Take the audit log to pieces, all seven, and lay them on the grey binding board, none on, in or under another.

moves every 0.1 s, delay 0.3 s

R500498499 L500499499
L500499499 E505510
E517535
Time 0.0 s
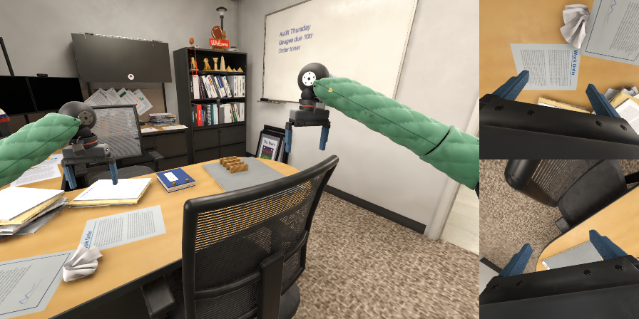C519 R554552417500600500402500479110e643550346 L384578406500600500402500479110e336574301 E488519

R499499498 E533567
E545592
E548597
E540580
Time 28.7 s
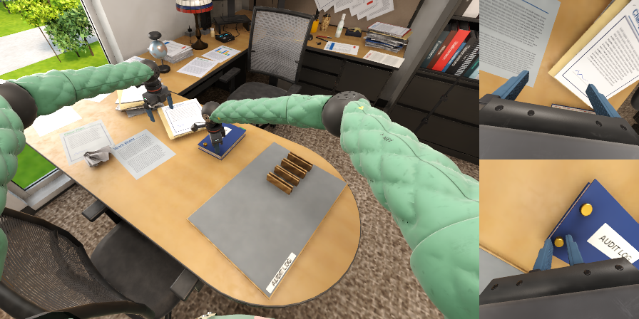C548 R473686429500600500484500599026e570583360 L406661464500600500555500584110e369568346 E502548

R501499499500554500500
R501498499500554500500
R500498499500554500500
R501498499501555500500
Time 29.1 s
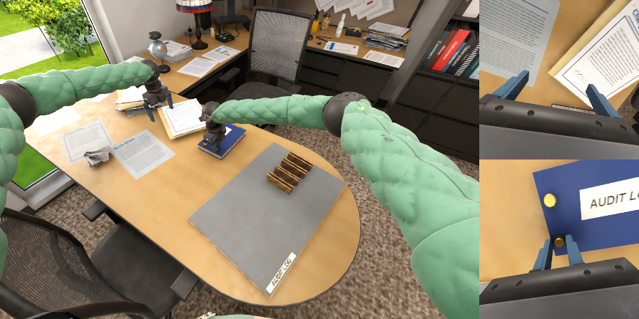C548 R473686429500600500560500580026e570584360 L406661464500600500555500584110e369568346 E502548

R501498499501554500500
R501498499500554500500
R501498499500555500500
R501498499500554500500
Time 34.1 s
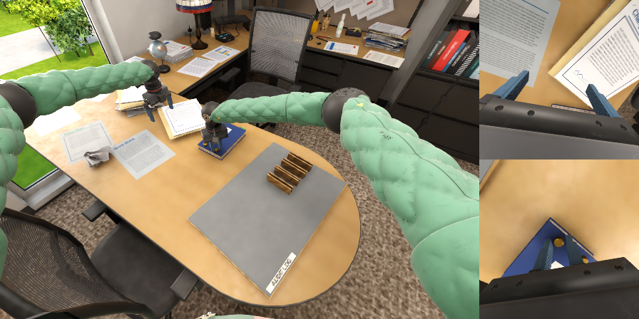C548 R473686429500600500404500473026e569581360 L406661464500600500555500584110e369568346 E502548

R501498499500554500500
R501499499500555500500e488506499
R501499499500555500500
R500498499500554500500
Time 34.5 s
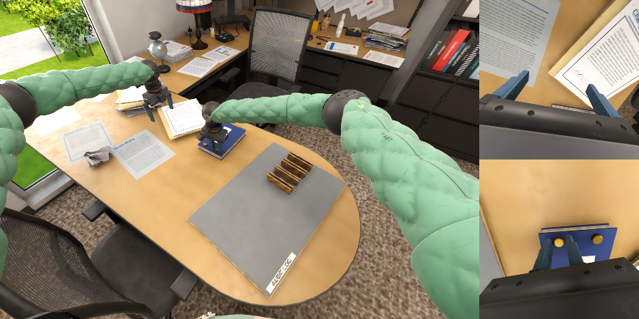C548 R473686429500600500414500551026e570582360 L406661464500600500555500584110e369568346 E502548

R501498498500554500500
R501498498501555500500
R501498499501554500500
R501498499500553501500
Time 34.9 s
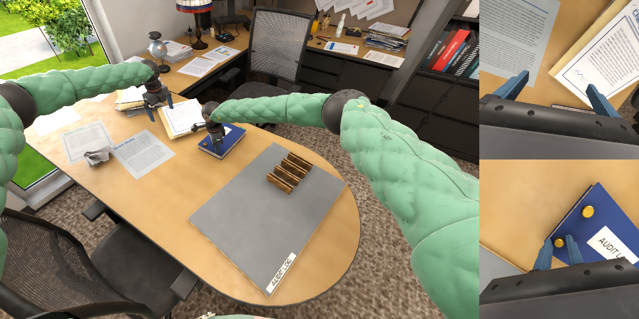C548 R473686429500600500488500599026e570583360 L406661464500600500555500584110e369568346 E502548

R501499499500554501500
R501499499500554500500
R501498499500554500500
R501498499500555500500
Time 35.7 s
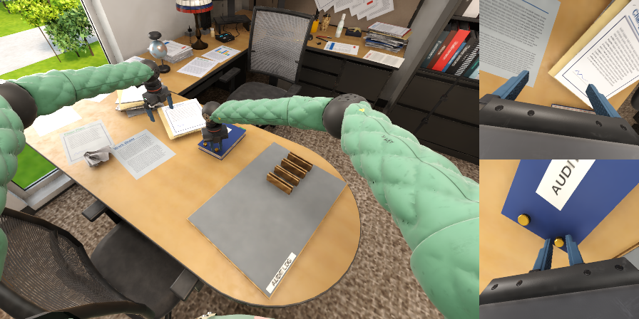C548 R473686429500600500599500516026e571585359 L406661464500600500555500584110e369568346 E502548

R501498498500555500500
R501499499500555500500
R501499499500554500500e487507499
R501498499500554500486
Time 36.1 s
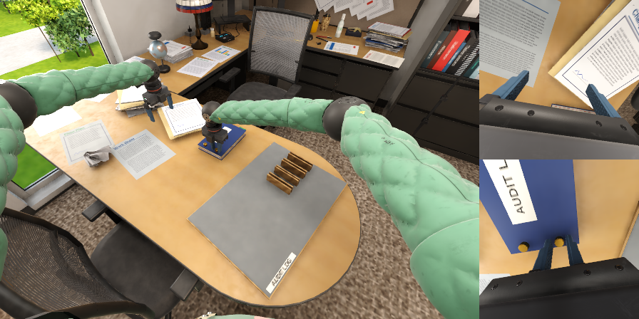C548 R473686429500600500574500432026e571587359 L406661464500600500555500584110e369568346 E502548

R500497499500540500500
hold
R501498499500488500500
R501498499500463500500
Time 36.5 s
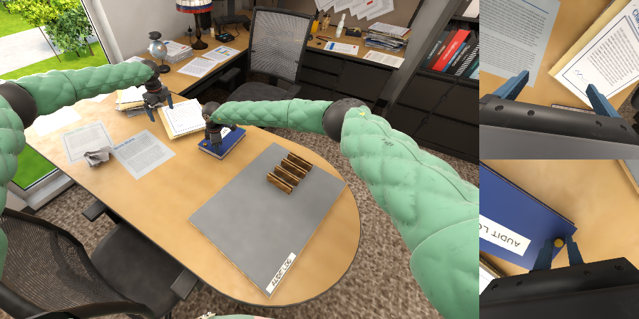C548 R473686429500600500504500400026e571588358 L406661464500600500555500584110e369568346 E502548

R501498499500450500500
R501498499501446500493
R501498499501445500500
R501498499500445500500
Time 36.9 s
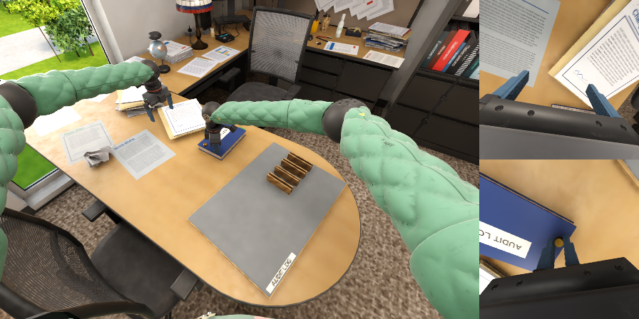C548 R473686429500600500522500402017e571588359 L406661464500600500555500584110e369568346 E502548

R501498499500445500500
R501498499500447500500
R501498499501447500500
R501498499501446500500
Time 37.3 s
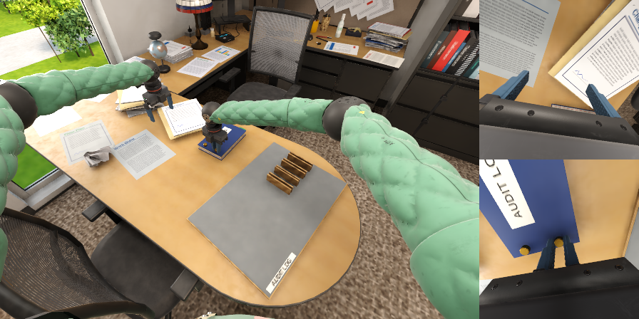C548 R473686429500600500586500449017e571586359 L406661464500600500555500584110e369568346 E502548

R501498499500444500500
R501498499500445500500
R501498499500446500500
R501498499500446500500
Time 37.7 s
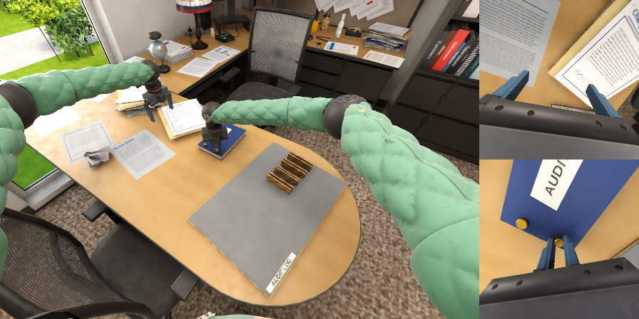C548 R473686429500600500593500536017e571585359 L406661464500600500555500584110e369568346 E502548

R500498499500446500500
R500498499500445500500
R500498499500446500500
R501498499500445500500
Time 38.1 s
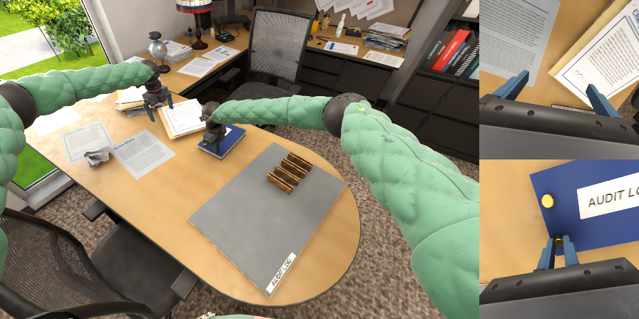C548 R473686429500600500547500588017e570584360 L406661464500600500555500584110e369568346 E502548

R501498499500445500500
R501498499500447500500e488502500
R501498499500446500500
R501498499500445500500
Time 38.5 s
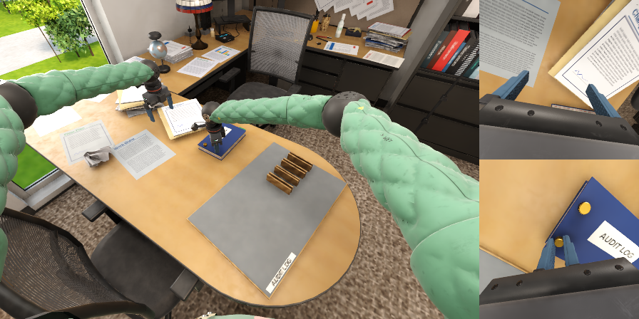C548 R473686429500600500458500591017e570583360 L406661464500600500555500584110e369568346 E502548

R501498499500446500500
R501498499500445500500
R501498499500445500500
R501498499500446500500
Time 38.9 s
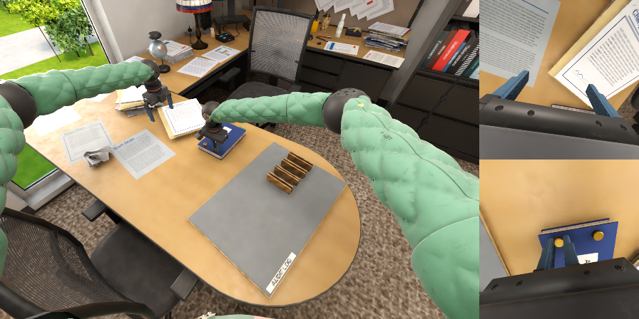C548 R473686429500600500409500542017e570582360 L406660464500600500555500584110e369568346 E502548

R501498499500453500514
R501498499500473500509
R501498499500500500500
R501498499500527500500
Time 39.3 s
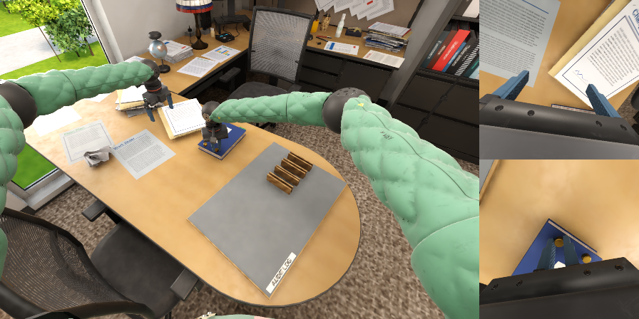C548 R473686429500600500407500464017e569581360 L406660464500600500555500584110e369568346 E502548

R501498499500546500500
R501498499500554500500
R500498498501555500500
R500498498501553500500e489506499
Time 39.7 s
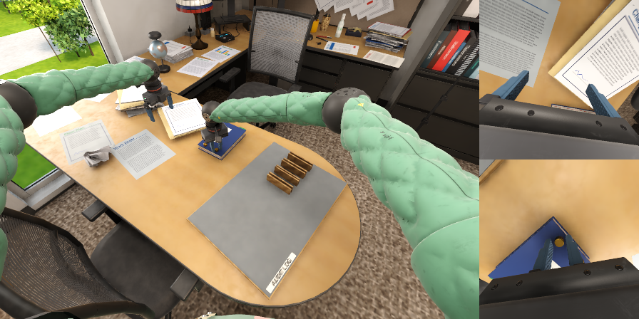C548 R473686429500600500409500458026e569581360 L406660464500600500555500584110e369568346 E502548

R501498499500555501500
R501498500500555501500
R501499499500555500500
R501498498500554500500
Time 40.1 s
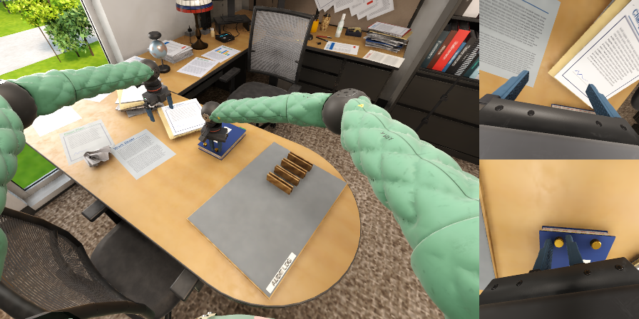C548 R473686429500600500411500545026e570582360 L406660464500600500555500584110e369568346 E502548

R501498498500555500500
R501498499500553500500
R501499499500554500500
R501499499501555500500
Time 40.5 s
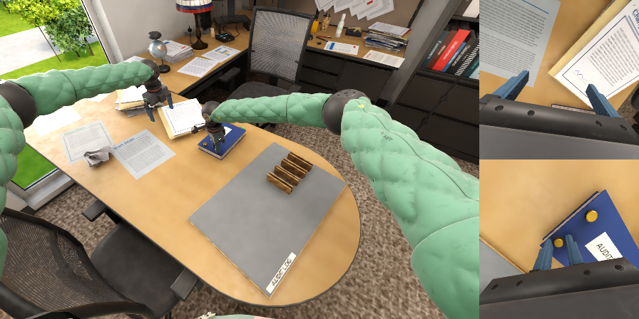C548 R473686429500600500472500596026e570583360 L406660464500600500555500584110e369568346 E502548

R500498499501555500500
R500498499500555501500e488507499
R501498499500554501500
R501498499500555500500
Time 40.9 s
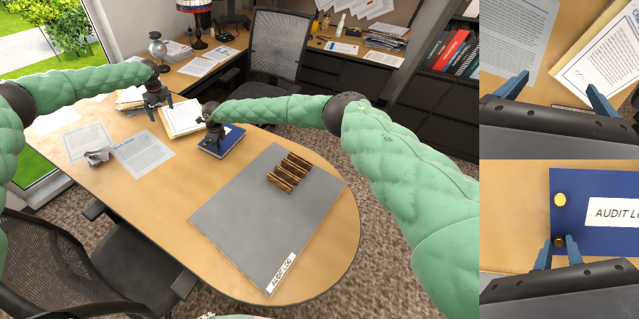C548 R473686429500600500550500586026e570584360 L406660464500600500555500584110e369568346 E502548

R501498498500554500500
R501498499500555500500
R501498499500554500500
R501498499500554500500
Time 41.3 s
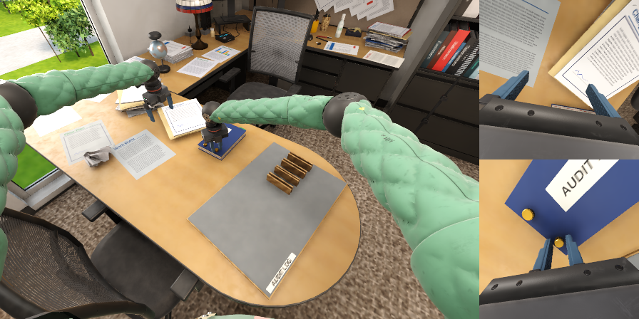C548 R473686429500600500594500533026e570584360 L406661464500600500555500584110e369568346 E502548

R501498499500554500500
R501498499500554500500
R501499498500554500500
R501499498500555500500
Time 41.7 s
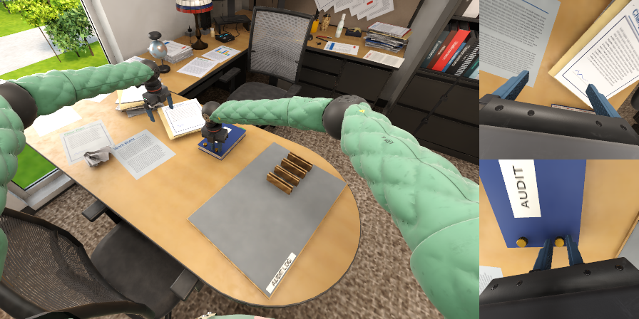C548 R473686429500600500588500453026e571586359 L406661464500600500555500584110e369568346 E502548

R501499499500553500486
R501498499500535500500
hold
hold
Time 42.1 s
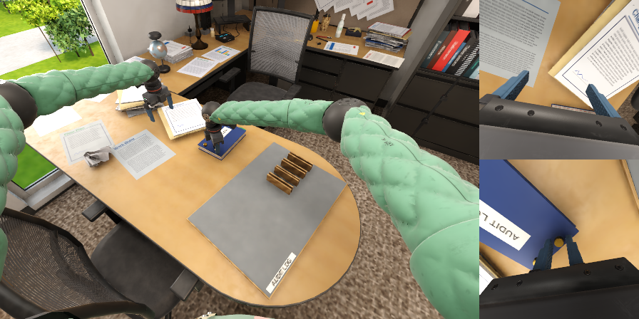C548 R473686429500600500528500404026e571588359 L406661464500600500555500584110e369568346 E502548

hold
R501498499500500500493
hold
hold
R501498499500477500500
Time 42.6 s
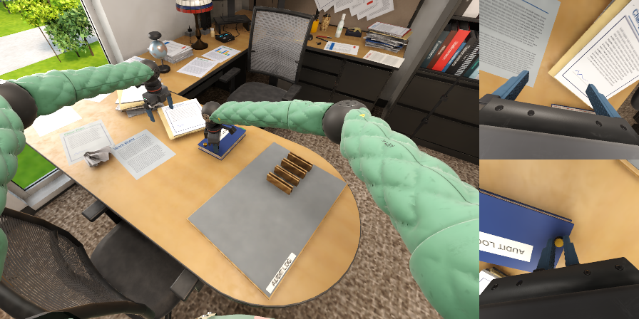C548 R473686429500600500497500400017e571589358 L406661464500600500555500584110e369568346 E502548

R501498499500455500500
R501498499500447500500
R501498499500445500500e487499501
R501498499500445500500
R501498499501446500500
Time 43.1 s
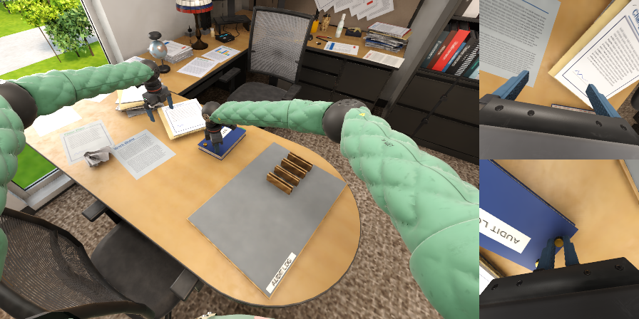C548 R473686429500600500538500408017e571588359 L406661464500600500555500584110e369568346 E502548

R501498499501445500500
R501498499500445500500
R501498499500446500500
R501498499500445500500
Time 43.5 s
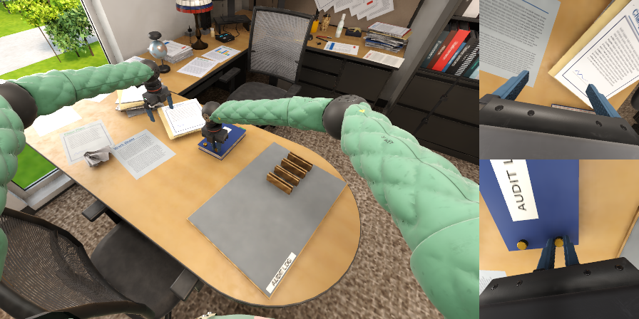C548 R473686429500600500594500465017e571586359 L406661464500600500555500584110e369568346 E502548

R501498499501446500500
R501498499501446500500
R500498499500445500500
R500498499500445500500
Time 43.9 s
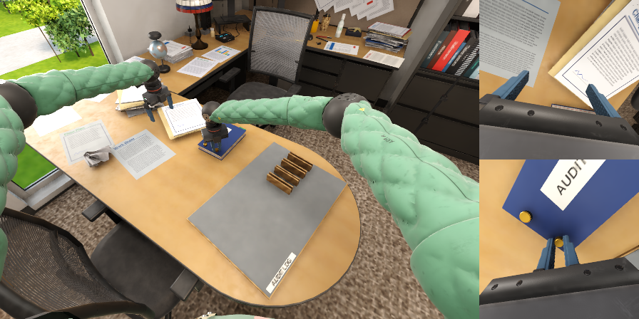C548 R473686429500600500590500544017e570585360 L406661464500600500555500584110e369568346 E502548

R500498499500446500500
R501498499500445500500
R501498499500446500500
R501498499500446500500
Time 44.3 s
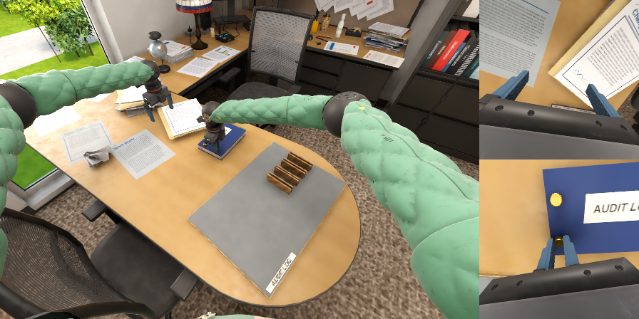C548 R473686429500600500530500596017e570584360 L406661464500600500555500584110e369568346 E502548

R501498499500446500500
R501498499500445500500
R501498499500446500500
R501498499500445500500
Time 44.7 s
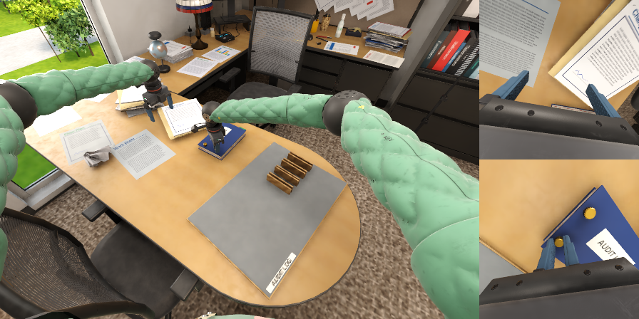C548 R473686429500600500442500582017e570583360 L406661464500600500555500584110e369568346 E502548

R501498499500446500500e487503500
R501498499500445500500
R501498499500446500500
R501498499500445500515
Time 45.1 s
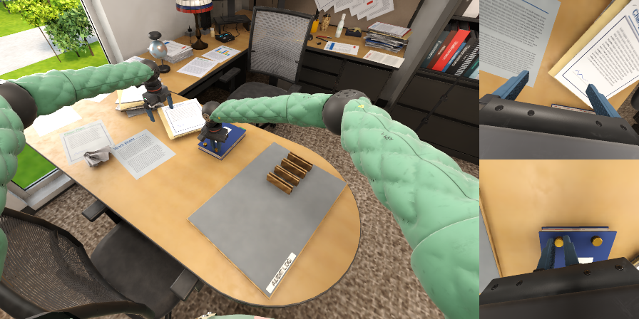C548 R473686429500600500403500525017e570582360 L406661464500600500555500584110e369568346 E502548

R501498499500460500509
hold
R501498498501512500500
R500498498501537500500
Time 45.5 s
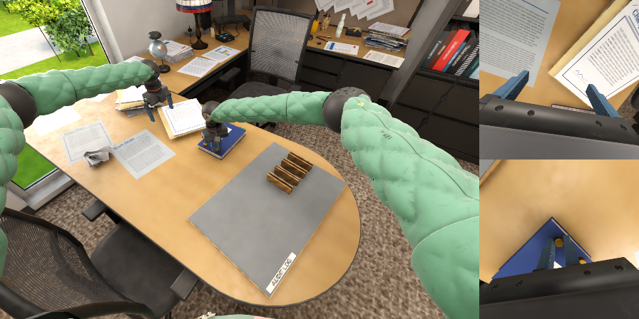C548 R473686429500600500414500448029e569581360 L406660464500600500555500584110e369568346 E502548

R501498499500551500500
R501498499500554500500
R501498499500553500500
R500498499500553501500
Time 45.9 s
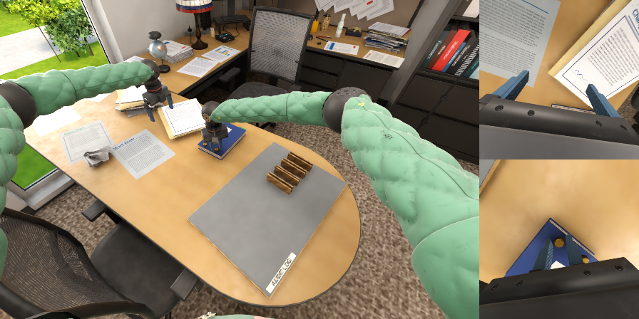C548 R473686429500600500403500475026e570581360 L406660464500600500555500584110e369568346 E502548

R501498499500555501500
R501498498500555500500e490506498
R501498498500555500500
R500498499500554500500
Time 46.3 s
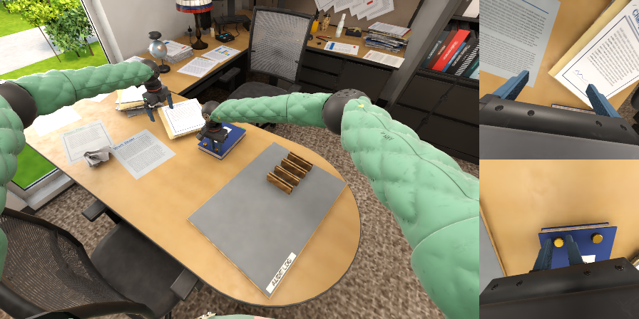C548 R473686429500600500414500552026e570582360 L406660464500600500555500584110e369568346 E502548

R501499499500555500500
R501498499500554500500
R501498499501555500500
R501499499501554500500
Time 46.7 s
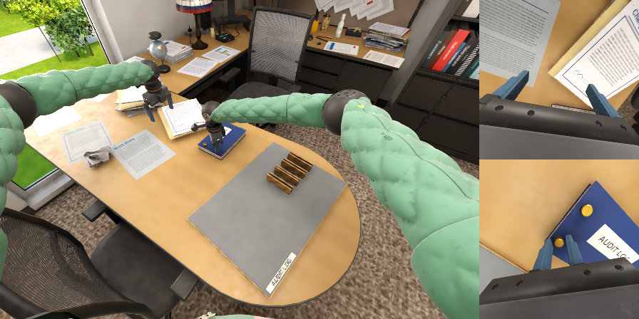C548 R473686429500600500480500598026e570582360 L406661464500600500555500584110e369568346 E502548

R501499498500554500500
R501498499500554501500
R500497499500554500500
R501498499500555500500e488507499
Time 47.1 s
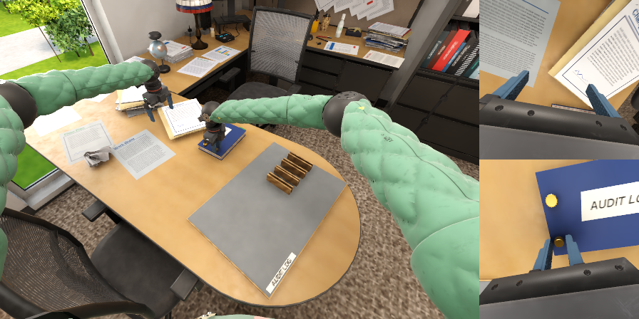C548 R473686429500600500565500576026e570584360 L406661464500600500555500584110e369568346 E502548

R501498499500555500500
R501498499501554500500
R501498499500554500500
R501498499500554500500
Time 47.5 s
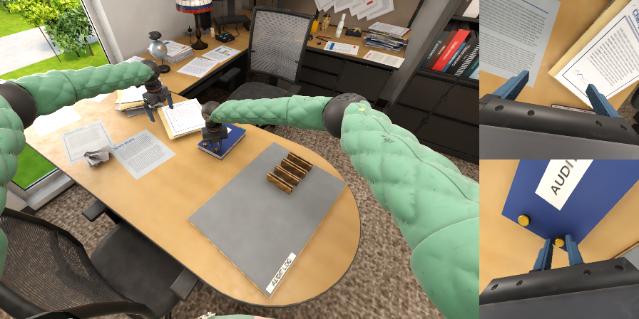C548 R473686429500600500600500505026e570584360 L406661464500600500555500584110e369568346 E502548

R501498499500555500500
R501499498500555500500
R501499499500555500500
R501499499500554500500
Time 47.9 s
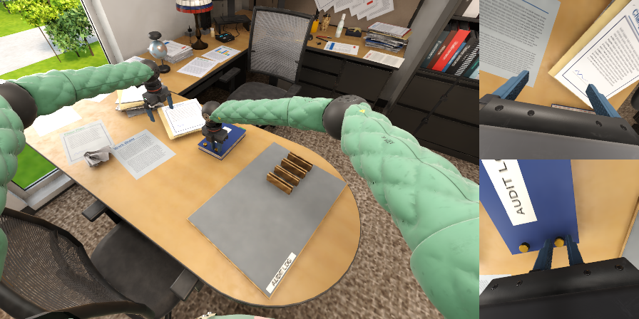C548 R473686429500600500579500439026e571586359 L406661464500600500555500584110e369568346 E502548

R501498499500547500486
R501498499500527500500
R501498499500499500500
R501498498500472500500
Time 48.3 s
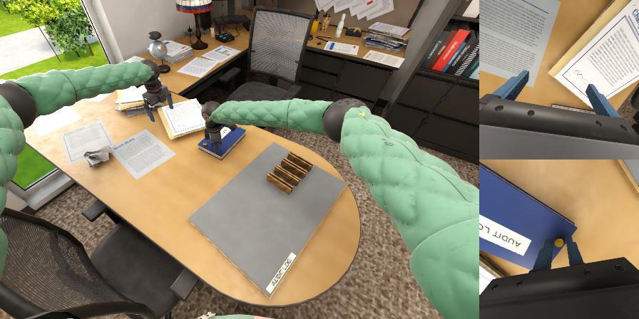C548 R473686429500600500510500401026e571588359 L406661464500600500555500584110e369568346 E502548

R501498499501454500500e488499501
R501498499500447500500
R501498499500445500493
R501498499500445500500
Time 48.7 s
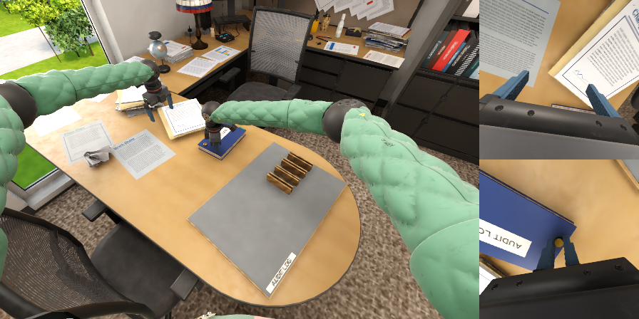C548 R473686429500600500523500403017e571588358 L406661464500600500555500584110e369568346 E502548

R501498499500446500500
R501498499500445500500
R501498499500445500500
R501498499501445500500
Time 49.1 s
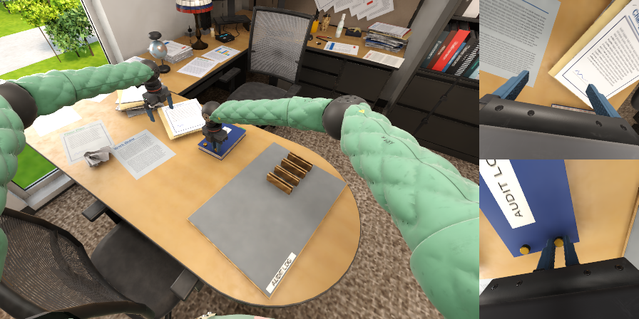C548 R473686429500600500591500459017e571586359 L406661464500600500555500584110e369568346 E502548

R501498499501445500500
R501498499500445500500
R501498499500446500500
R501498499500446500500
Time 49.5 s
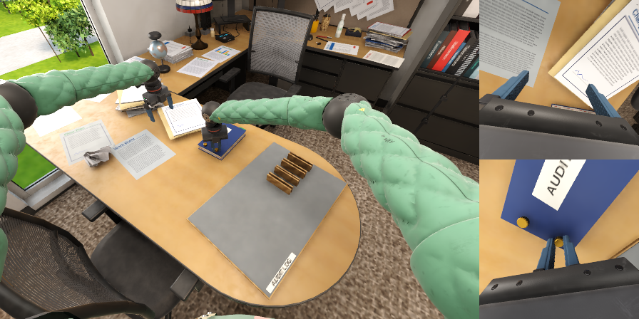C548 R473686429500600501596500529017e570585359 L406661464500600500555500584110e369568346 E502548

R501498499500446500500
R501498499500447500500
R501498499500445500500
R501498499500445500500
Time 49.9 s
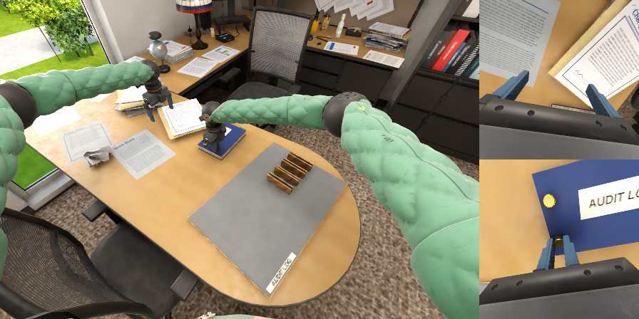C548 R473686429500600500545500589017e570584360 L406661464500600500555500584110e369568346 E502548

R501498499500445500500
R501498499500446500500
R501498499500445500500e487502500
R501498499500445500500
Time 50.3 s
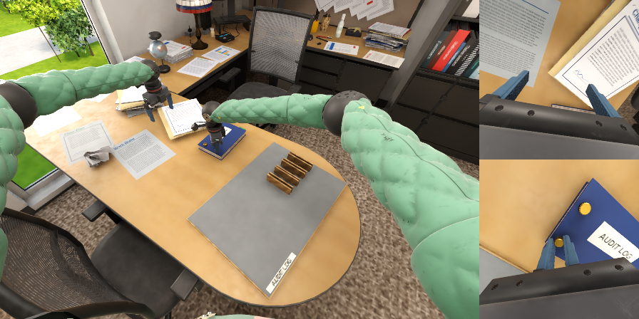C548 R473686429500600500466500594017e570583360 L406661464500600500555500584110e369568346 E502548

R501498499500446500500
R501498499501445500500
R501498499501446500500
R501498499500446500500
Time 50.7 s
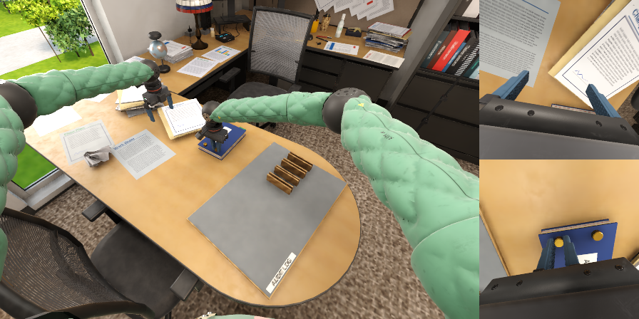C548 R473686429500600500405500530017e570581360 L406661464500600500555500584110e369568346 E502548

R500498498500447500500
R500496498500464500500
R501495499500485500500
R501495499
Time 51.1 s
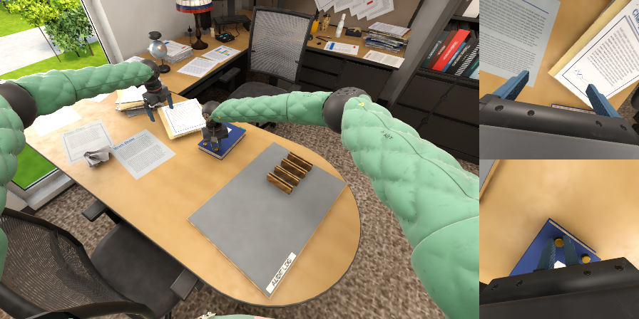C548 R473686429500600500408500462017e570581360 L406661464500600500555500584110e369568346 E502548

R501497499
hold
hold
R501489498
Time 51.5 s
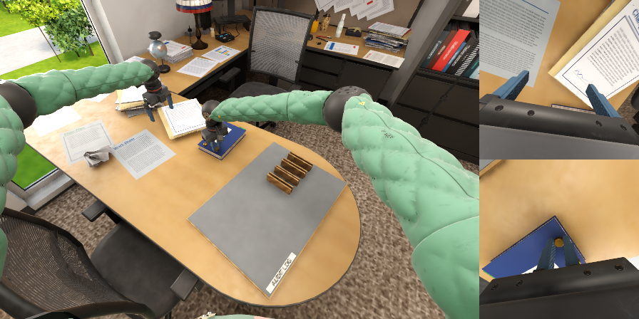C548 R473685429500600500419500442017e570580361 L406661464500600500555500584110e369568346 E502548

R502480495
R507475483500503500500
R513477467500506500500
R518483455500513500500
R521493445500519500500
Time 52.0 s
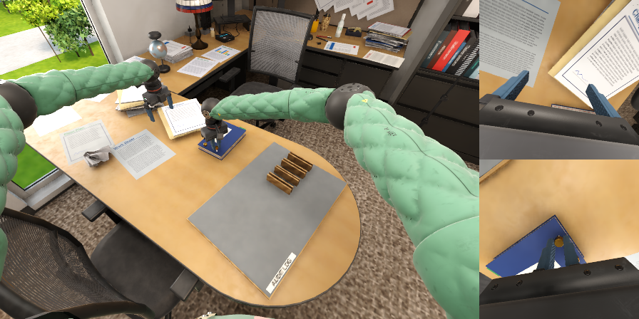C548 R473681428500600500419500442017e572578361 L407661464500600500555500584110e369568346 E502548

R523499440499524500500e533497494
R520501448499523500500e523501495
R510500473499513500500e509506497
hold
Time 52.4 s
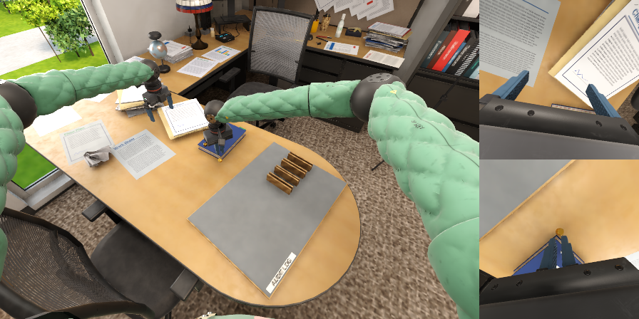C548 R479674411500600501410500457010e587572360 L406660464500600500555500584110e369568346 E502548

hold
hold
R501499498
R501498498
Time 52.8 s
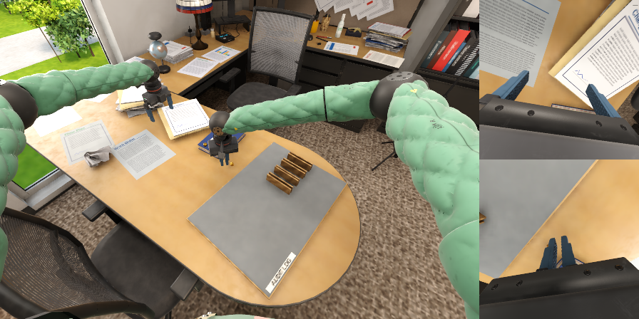C548 R484675398500600501403500477010e595570359 L406661464500600500555500584110e369568347 E502548

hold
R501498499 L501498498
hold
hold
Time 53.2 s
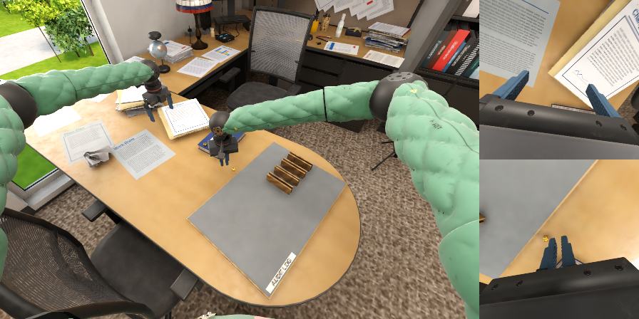C548 R484675398500600500403500477010e595570358 L406661464500600500555500584110e369568346 E502548

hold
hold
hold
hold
